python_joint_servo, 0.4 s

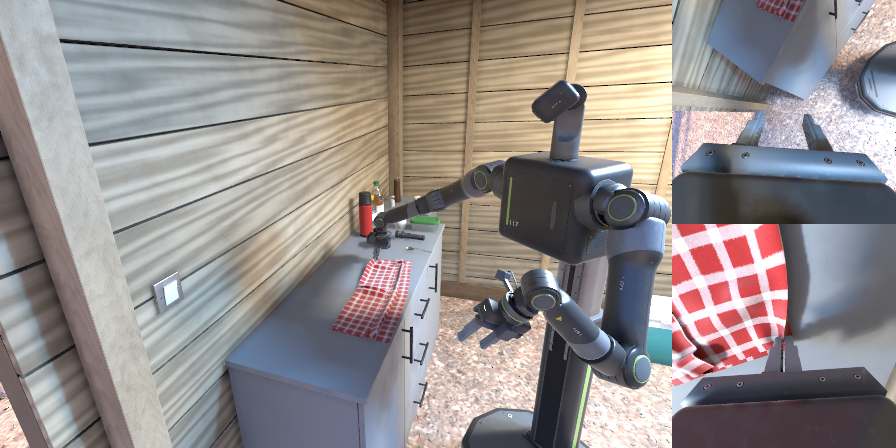R joints -6 63 43 71 -56 -87, 263 -787 23, 9 -17 -98, 66 -72 19, 3. L joints 21 20 121 51 -106 -77, 497 176 251, 32 -49 -81, -85 21 -47, 55. Torso joints 862. Camera 1047 769 830, -33 -88 -34, -93 37 -6
right.servo_j([-0.100, 1.092, 0.752, 1.240, -0.971, -1.517])
right.gripper.move(0.003)
left.servo_j([0.369, 0.349, 2.106, 0.893, -1.853, -1.345])
left.gripper.move(0.055)
torso.move(0.862)

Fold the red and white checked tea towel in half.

right.servo_j([-0.109, 1.093, 0.767, 1.236, -0.966, -1.504])
right.gripper.move(0.043)
